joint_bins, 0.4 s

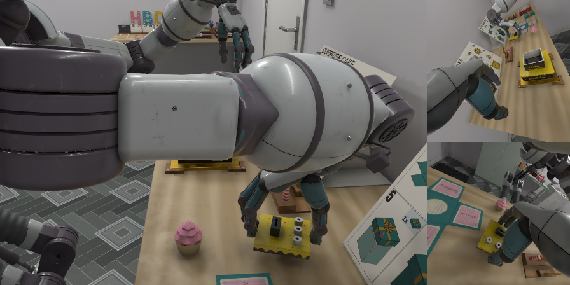R joints -41 125 69 84 126 -104 -130, 688 -395 834, 0 0 -100, -92 38 0, 87, tips 22 4 153, 30 112 155, 6 112 155. L joints 99 49 -31 104 94 -95 -21, 717 240 1003, 0 0 -100, -37 93 0, 68, tips 22 -14 153, 30 -102 155, 6 -102 154. Torso joints 271. Base. Camera 487 -912 1239, 14 91 -40, 99 -15 0

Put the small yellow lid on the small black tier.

138 123 135 130 141 127 160 156 128 128 128 128 128 128 128 128 128 128 128 128 128 128 128 128 147 128 128 128 128 128 128 128 128 128 127 128 128 128
